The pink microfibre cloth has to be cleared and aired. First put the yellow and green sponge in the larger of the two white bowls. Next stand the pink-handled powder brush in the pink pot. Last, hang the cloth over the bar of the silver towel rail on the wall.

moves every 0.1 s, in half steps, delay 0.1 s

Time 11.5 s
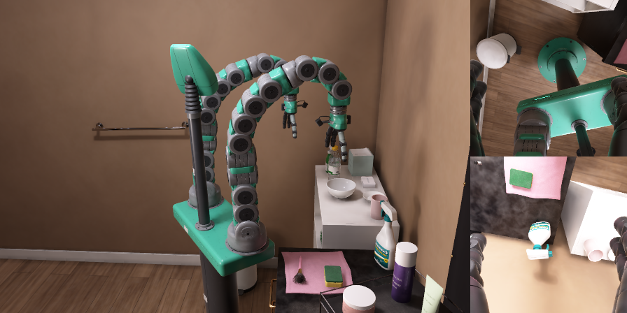C522 R589645606500600500488500599126t500425646i512574647m488574647e527582606 L559658708500600500513500401126t500575645i512426647m488426647e497588703

hold
R500510498500506500500t500506500i500494500m500494500
R498522492500512500500t500512500i500489500m500489500
R497540488500522500500i500489500m500489500
R497554484500532500500t500510499i500490499m500490499
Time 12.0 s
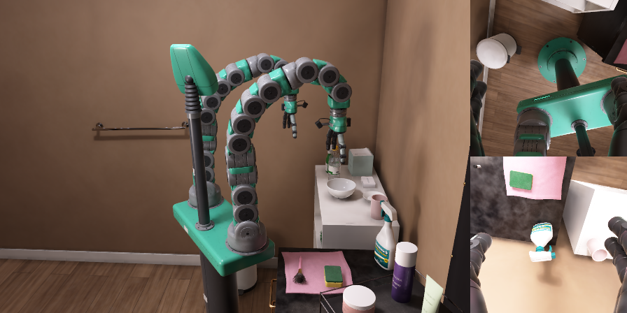C522 R589650605500600500496500600111t500435646i512564647m488564647e527583605 L559658708500600500513500401126t500575645i512426647m488426647e497588703

R495562480500538500500t500507500i500489500m500489500
R495566478500538500500t500506500i500489500m500489500
R493564480500538500500t500505500i500490500m500490500
R493566480500540498500t500506500i500496500m500496500
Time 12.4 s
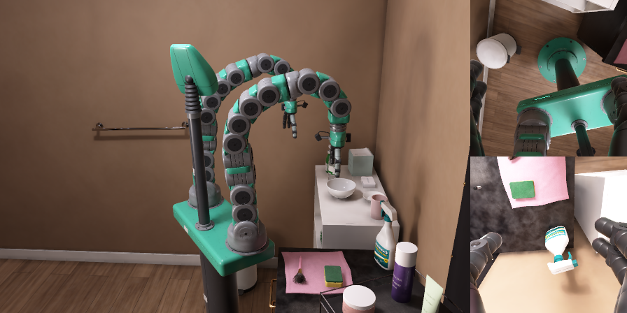C522 R588664600499600500523500597091t500443646i512552647m488552647e526586605 L559658708500600500513500401126t500575645i512426647m488426647e497588703

R495564480500540498500t500507500i500496500m500496500
R495566478500538500500t500499500i500497500m500497500e507518512
R495564478500538498500t500508501i500489500m500489500
R493566480500540500500t500502500i500499500m500499500
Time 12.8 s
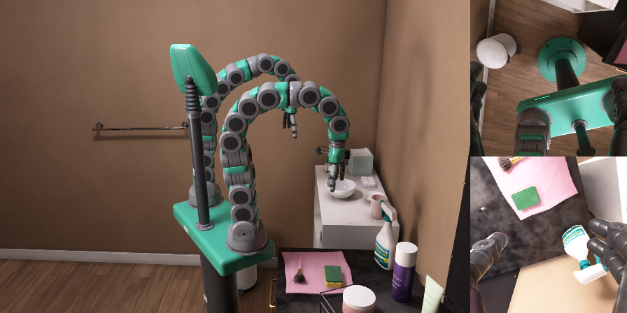C522 R587678596499600500550500587082t500447646i512546647m488546647e528590607 L559658708500600500513500401126t500575645i512426647m488426647e497588703

R495564480500540498500t500506500i500497500m500497500
R493566480498538500500t500500499i500505500m500505500
R495566480498538498500
R495566480500538500500i500503500m500503500
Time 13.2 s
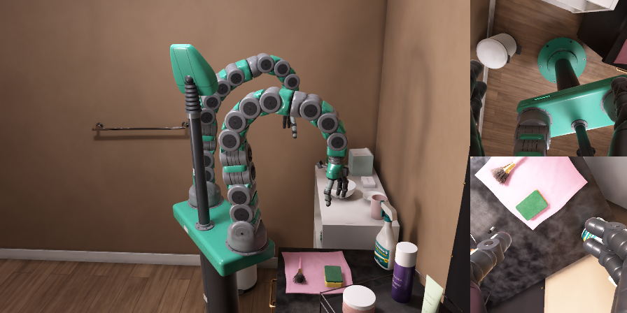C522 R586691592500600500572500569078t500451646i512547647m488547647e531595608 L559658708500600500513500401126t500575645i512426647m488426647e497588703

R495566478500540500500
R495564478500540500500
R495564480500538498500
R493566482500538498500
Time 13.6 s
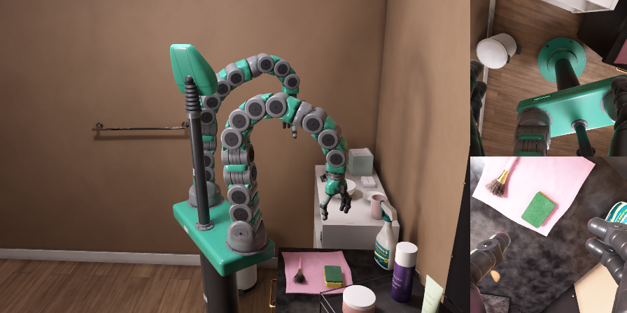C522 R585704588499600500587500549080t500451645i512548647m488548647e536598607 L559658708500600500513500401126t500575645i512426647m488426647e497588703

R497566480498538498500
R495566480498540500500
R493566478498540500500e538532498
R493566480500538500500e538534494
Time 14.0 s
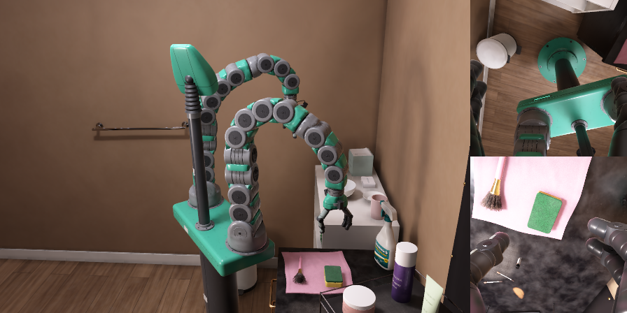C522 R584720583499600500598501519080t500451645i512548647m488548647e544606606 L559658708500600500513500401126t500575645i512426647m488426647e497588703

R497566480500538498500
R495564480500538498500
R495554482498532498500
R495540488498524500500
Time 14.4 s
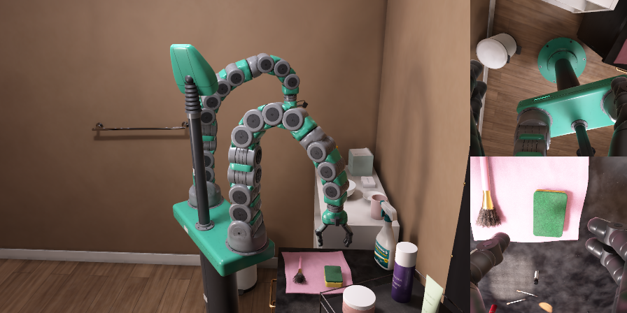C522 R583733579500600501600500493080t500451645i512548647m488548647e552613602 L559658708500600500513500401126t500575645i512426647m488426647e497588703

R500524494498514500500
hold
R500502500
hold
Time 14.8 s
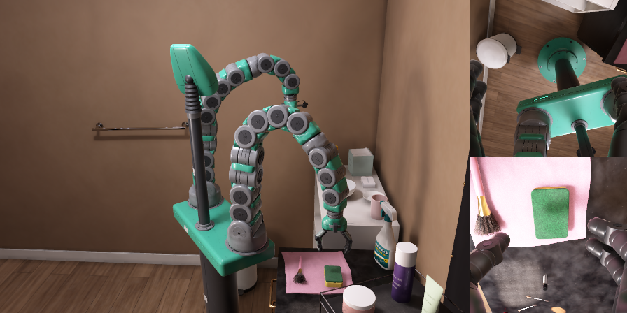C522 R583736578500600500599500487080t500451645i512548647m488548647e554615602 L559658708500600500513500401126t500575645i512426647m488426647e497588703

hold
R500508498
R500524498
R500544494
R502562492t500502500
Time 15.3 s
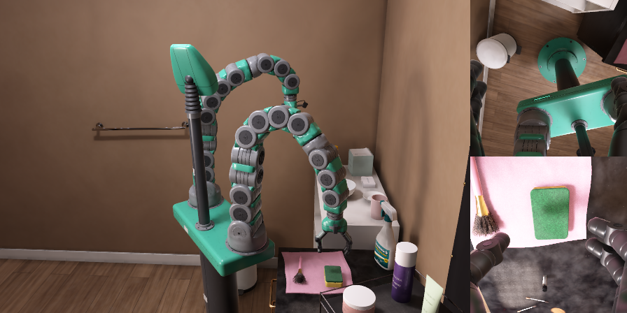C522 R583739578499600500599501487080t500451645i512548647m488548647e557617599 L559658708500600500513500401126t500575645i512426647m488426647e497588703

R502570492t500503500i500499500m500499500
R500570492t500507500i500496500m500496500
R500562494500500498500t500502500i500499500m500499500
R500554496t500506500i500495500m500495500
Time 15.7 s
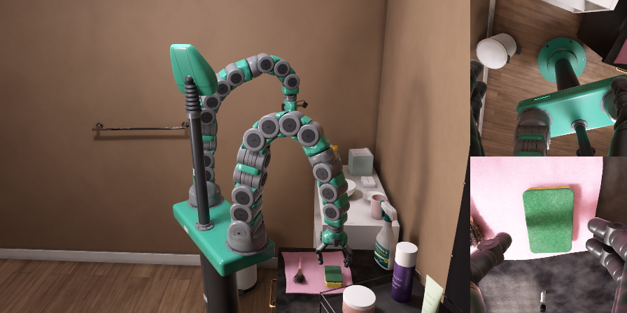C522 R583753576499600500599501487074t500455645i512546647m488546647e565626592 L559658708500600500513500401126t500575645i512426647m488426647e497588703

R500546500t500497500i500501500m500501500
R500536500i500501500m500501500
R500524500t500496500
hold
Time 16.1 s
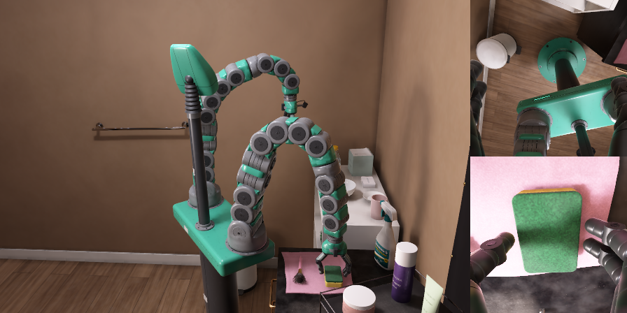C522 R583762576500600500599500487075t500454645i512545647m488545647e570632588 L559658708500600500513500401126t500575645i512426647m488426647e497588703

hold
Rt500501500
Rt500506500i500494500m500494500
Rt500512500i500489500m500489500
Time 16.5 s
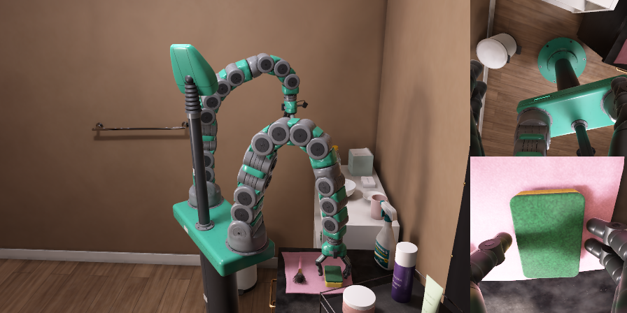C522 R583763576500600500599500487074t500454646i512545647m488545647e570632587 L559658708500600500513500401126t500575645i512426647m488426647e497588703

Rt500512500i500488500m500488500
Rt500501500i500499500m500499500
Rt500509499i500493499m500493499
Rt500520495i500485497m500485497
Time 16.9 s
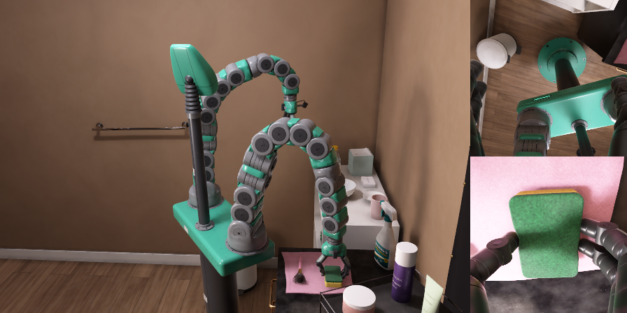C522 R583763576500600500599500487059t500462646i512538647m488538647e569632587 L559658708500600500513500401126t500575645i512426647m488426647e497588703

Rt500529492i500477495m500477495
Rt500526492i500478495m500478495
Rt500517495i500484497m500484497
Rt500509499i500490499m500490499
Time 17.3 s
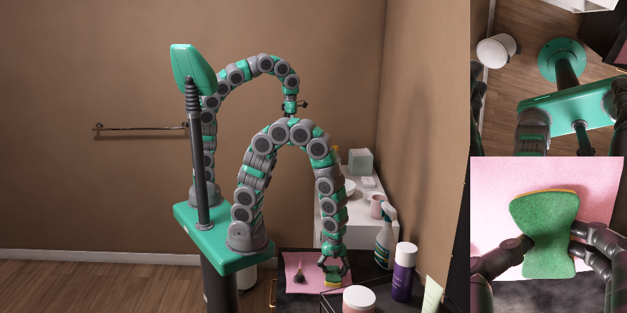C522 R583763576500600500599500487026t500480642i512524645m488524645e569632587 L559658708500600500513500401126t500575645i512426647m488426647e497588703

Rt500504500i500494500m500495500
Rt500502501i500496500m500496500
Rt500501500i500497500m500497500
Rt500501500i500498500m500498500
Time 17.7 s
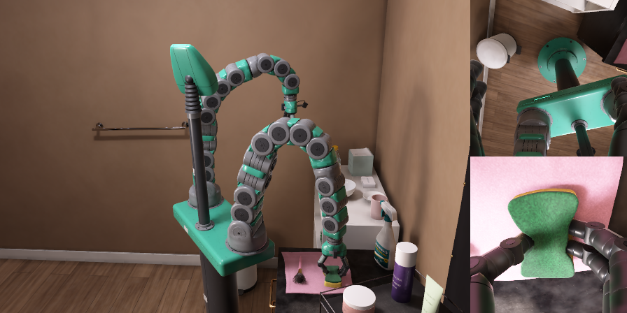C522 R583763576500600500599500487032t500475645i512525646m488525646e569632587 L559658708500600500513500401126t500575645i512426647m488426647e497588703

Rt500502500i500498500m500498500
Rt500503500m500498500
Rt500503500i500497500
Ri500497499m500497499 Lt500499500i500501500m500501500
R500488500500498500500t500504499i500497499m500497499 L498502502500504500500t500494500i500506500m500506500
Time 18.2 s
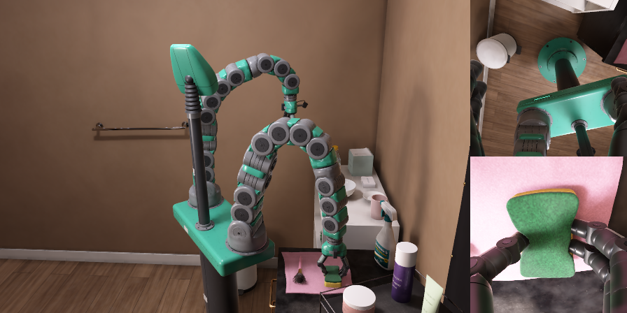C522 R583763576500600500599500487039t500471646i512528647m488527647e569632587 L559658708500600500513500401126t500575645i512426647m488426647e497588703

R500468500500496500500t500504499 L498504506502512502500t500488500i500512500m500512500
R502440504500490500500 L497506512504522502500t500488500i500512500m500512500
R504416510500484500500t500504499 L495510518504530502500t500490500i500511500m500511500
R509402522500478500500 L491510520506536502500t500493500i500511500m500511500
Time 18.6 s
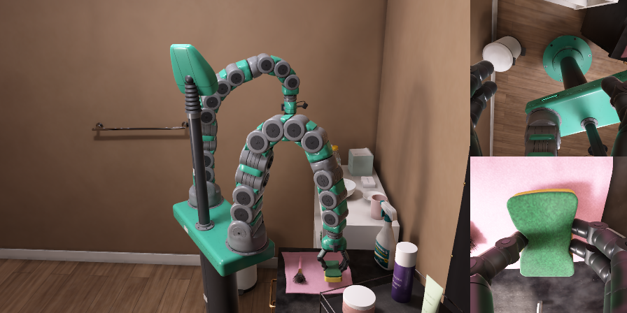C522 R583752577501600500600499493041t500470646i512528647m488528647e562624593 L559660711499600502499502400105t500562646i512440647m488440647e497588704

R512398538500474502500 L491510522506538504500t500495500i500511500m500511500
R519406557500474502500e457448574 L493510522506538502500t500495500i500511500m500511500
R523422575502474502500m500497500e467460577 L495512522506538502500t500494500i500511500m500511500
R528438589502474500500e477470575 L493510520506538502500t500493500i500511500m500511500
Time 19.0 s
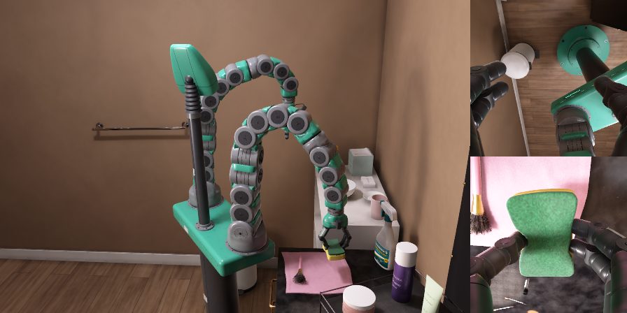C522 R587732588501600499599500511041t500470646i512528647m488528647e552613608 L557662716498600507471506404085t500555646i512452647m488452647e495588705

R530454599502476502500i500497499e487480569 L493510520506538502500t500492500i500511500m500511500
R533468605500476502500m500496499 L491510522508538502500t500491500i500512500m500512500
R533480609502478502500 L491512520508538502500t500491500i500511500m500511500
R533486611502480500500 L491512520506536502500t500491500i500505500m500505500
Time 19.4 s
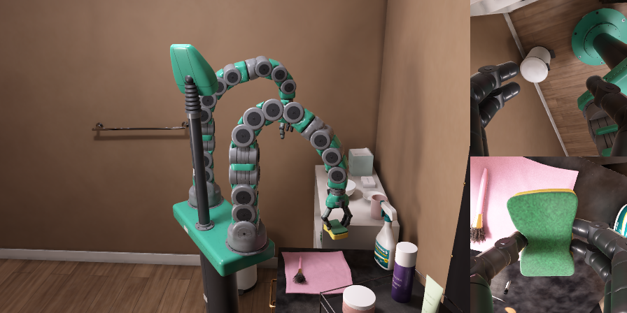C522 R593725609500600499596500528042t500470646i512529647m488529647e551610623 L555664720500599512446510416062t500545646i512465647m488465647e493588706

R533488611502480500500 L493512522506536500500t500491500i500505500m500505500
R533488611502478500500 L493510522506538500500t500489500
R533488611502480500500 L491510520506538500500t500497499i500504499m500504499
R535488611502480498500 L489512523506538500500t500489498i500510498m500510498
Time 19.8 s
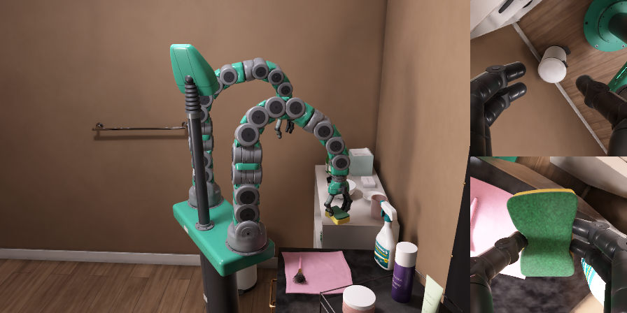C522 R600722631499600499591501541042t500470646i512529647m488528647e553611637 L554667725503599516426513434047t500535646i512470647m488470647e489589709

R535486611502480498500 L491510522506538498500t500496500i500500499m500500499
R531488611502480500500 L491510522506538498500t500492498i500504499m500504499
R533490611502480500500 L491510520506538498500t500501501i500495501m500495501
R535490611502478500500e519514561 L491512520506538498500
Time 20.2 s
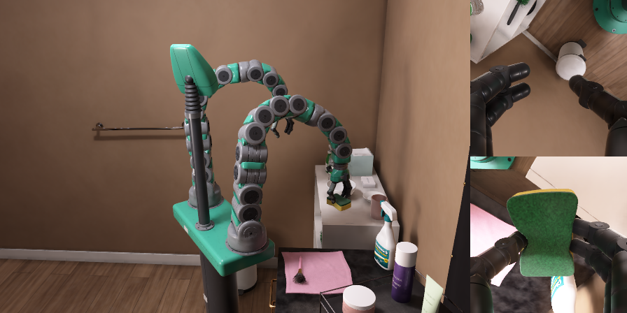C522 R606720654500600499584501554042t500470646i512529647m488528647e556612650 L552669729510598519411517458037t500529645i512474646m488474646e483589713

R533492611502478500500e521516559 L491512522506536496500
R533496611502480500500e525520557 L491510524506536496500t500501500
R535498613504480498500e526522555 L491510524506538496500
R533500609504480498500 L491510522504538496500
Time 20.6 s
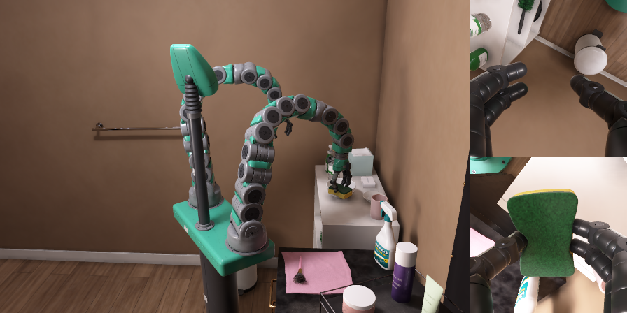C522 R613718677499600499576501566042t500470646i512529647m488528647e561617663 L550672734517597519404521484044t500531646i512470647m488470647e476590719

R535502611502480498500 L489510523504538496500
R535504611502480500500 L491510522504536496500e464516552
R533506611502480500500 L491510522504538496500
R533506607504480498500 L491512522504538496500
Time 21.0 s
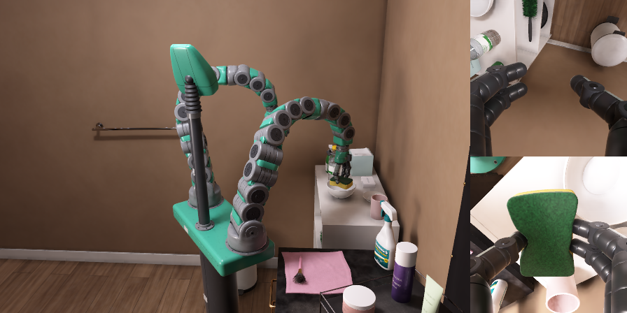C522 R620718699499600498565502576042t500470646i512529647m488528647e569623674 L548674739525595516403524511044t500531645i512470647m488470647e469594730

R531510603504480500500 L491512524504536496500
R528508587504484500500 L493508518504530496500
R521508563504488500500 L495504514502522496500
R512504536 L496502508502514498500
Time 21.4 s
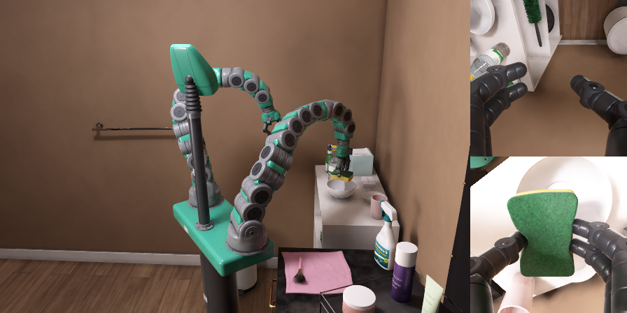C522 R625720717499600499556501583042t500470646i512529647m488528647e578631680 L547676742531594513409526532044t500531645i512470647m488470647e463597738

hold
R502500502502500498500
hold
hold
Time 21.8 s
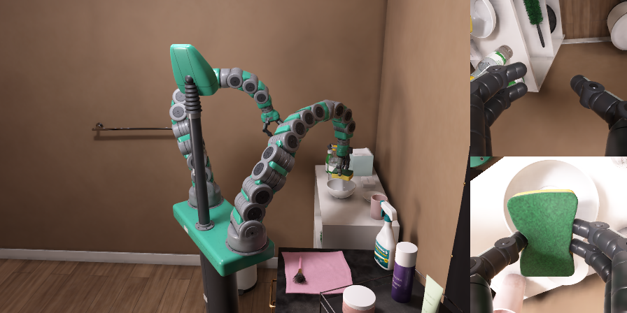C522 R626720719500600500555500583042t500470646i512529647m488528647e578632681 L547676743532594512410526535044t500531645i512470647m488470647e463598739

R500504500
R500520502
R500538504
R498558504
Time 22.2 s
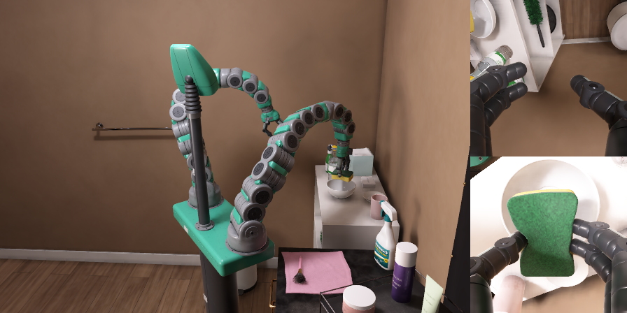C522 R626724719500600500556500583042t500470646i512529647m488528647e579634682 L547676743532594512410526535044t500531645i512470647m488470647e463598739

R496570504
R498568504
R498560500
R500548500
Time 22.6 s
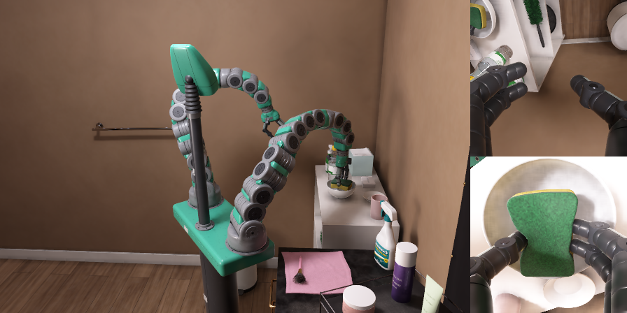C522 R625738720500600500556500583042t500470646i512529647m488528647e580641685 L547676743532594512410526535044t500531645i512470647m488470647e463598739

R500538500
R500522500t500501500i500500499m500501500
Rt500493500i500507500m500508500
R500502500t500489499i500511499m500512499
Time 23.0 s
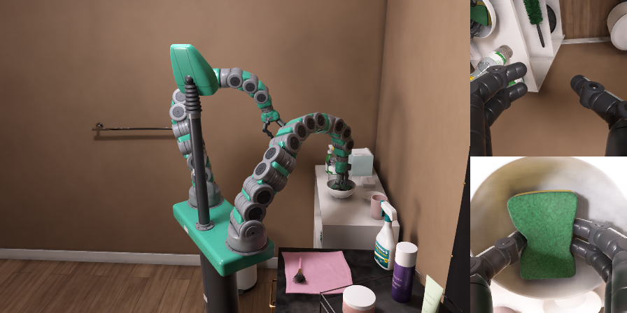C522 R625743720500600500555500583048t500467647i512532647m488532647e581644686 L547676743532594512410526535044t500531645i512470647m488470647e463598739

Rt500490499i500510500m500511499
Rt500492499i500508500m500508499
Rt500496499i500504500m500503500
Rt500499500i500501500
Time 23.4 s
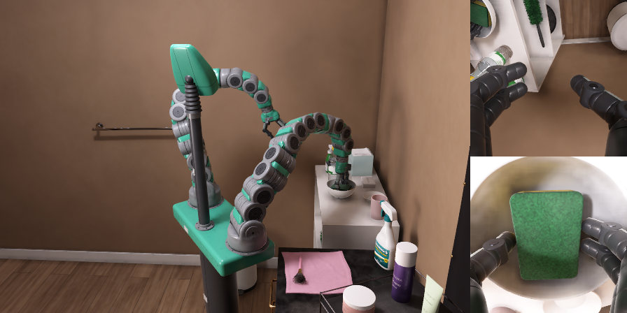C522 R625743720500600500555500583069t500456645i512542647m488542646e581644686 L547676743532594512410526535044t500531645i512470647m488470647e463598739

Rt500501500
Rm500499500
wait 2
R500480500
R500456500
R500432500500504502500
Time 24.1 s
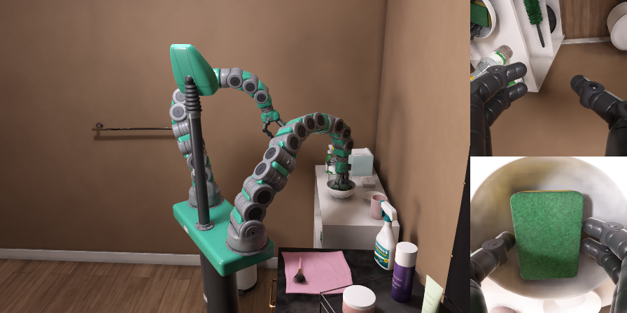C522 R625740720500600500555499583068t500457645i512542647m488542647e580641685 L547676743532594512410526535044t500531645i512470647m488470647e463598739

R498418496500512506500t500503500i500497500m500497500
R489414474500520508500t500508500i500492500m500492500
R474424447500526510500t500512500i500488500m500488500
R461452422500528510500t500512500i500488500m500488500
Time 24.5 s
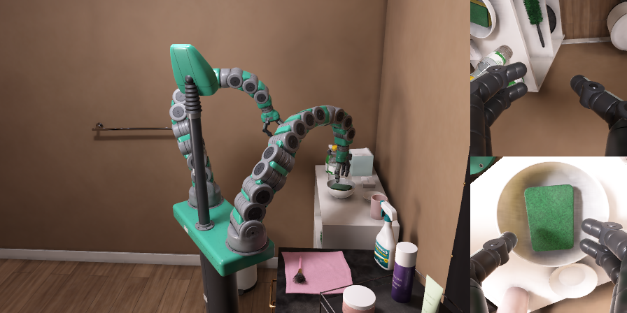C522 R624724717497600501563501577059t500462646i512538647m488538647e577630679 L547676743532594512410526535044t500531645i512470647m488470647e463598739

R452482404500526510500t500502500i500498500m500498500
R445496396500524510500t500511497i500492498m500492498
R443502396500524510500t500504500i500496500m500496500
R445504394498524510500t500509498i500493499m500493499e462472450
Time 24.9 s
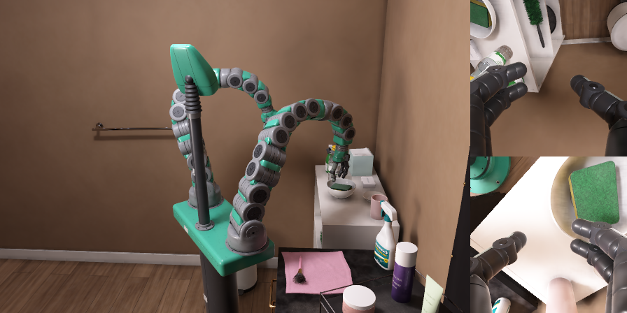C522 R613720697491600504576504564040t500472645i512529646m488529646e568620668 L547676743532594512410526535044t500531645i512470647m488470647e463598739

R447504394498524510500t500499501i500500501m500500501
R445504394498524510500t500504500i500497500m500497500
R443504394498522510500t500497501i500500501m500501500
R445504394498522510500
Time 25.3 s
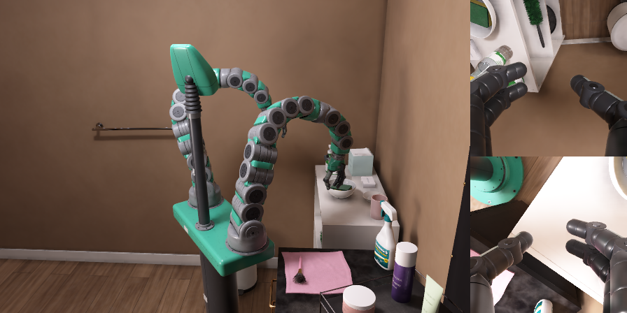C522 R602721676487599507586508551032t500476645i512525646m488525646e561615655 L547676743532594512410526535044t500531645i512470647m488470647e463598739

R447504394498524510500i500501500m500501500
R445504394498524510500
R445504396498522510500
R445504392498522510500e477490437
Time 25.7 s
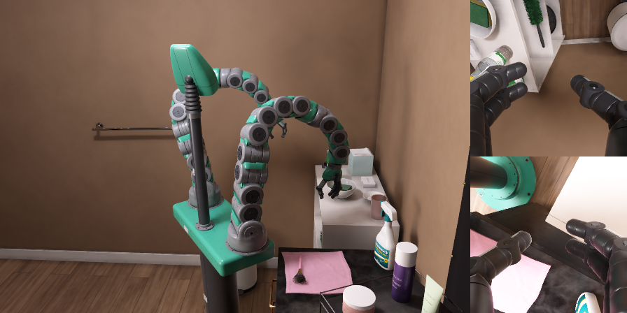C522 R591722654482598511592513536036t500473645i512526647m488526646e556611640 L547676743532594512410526535044t500531645i512470647m488470647e463598739

R445506394500524510500e479492435
R445512394500524510500
R447514396498524510500
R445522394498524510500
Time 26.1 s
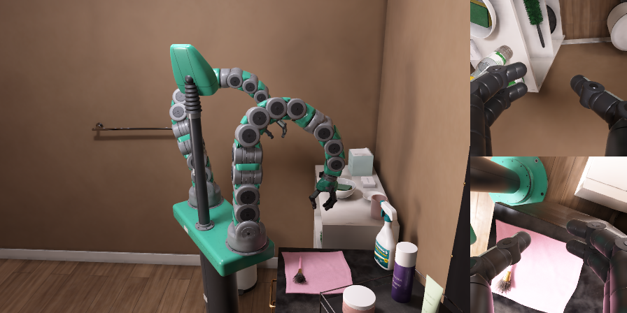C522 R580723633479596515596518520036t500473645i512526647m488526646e551610625 L547676743532594512410526535044t500531645i512470647m488470647e463598739

R447526396498524510500
R447532396500524510500
R446538398500522510500
R446544400498522510500
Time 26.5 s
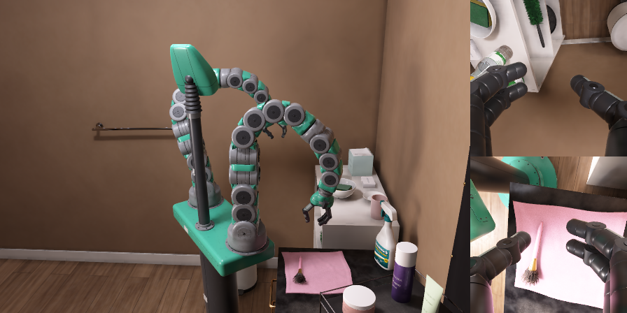C522 R569729611476595521597524503036t500473645i512526647m488526646e551612608 L547676743532594512410526535044t500531645i512470647m488470647e463598739

R450546404498522510500
R452550408498522508500
R454550416498522508500
R463538434498516506500e515528441
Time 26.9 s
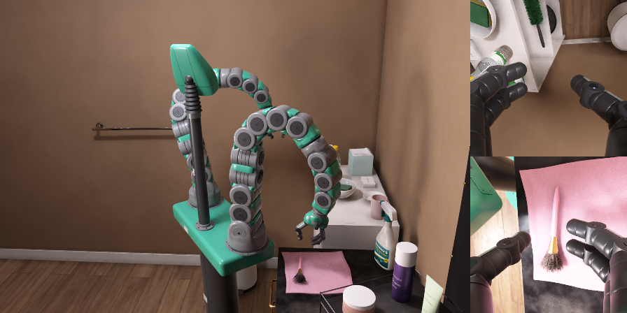C522 R559739592474593525595530488036t500473645i512526647m488526646e554618590 L547676743532594512410526535044t500531645i512470647m488470647e463598739

R474528453498510504500
R487516477498506502500
R496506492
hold
